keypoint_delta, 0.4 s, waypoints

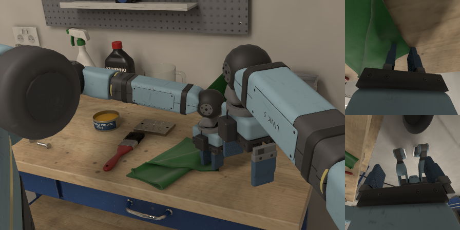R 103 397 630, 0 100 0, 34 0 -94, 94. L 65 612 986, 0 100 1, 67 0 -75, 29. Camera 1536, -3 43 90, 100 7 0

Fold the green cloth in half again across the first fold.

R500500500 L496511506495499504506500491
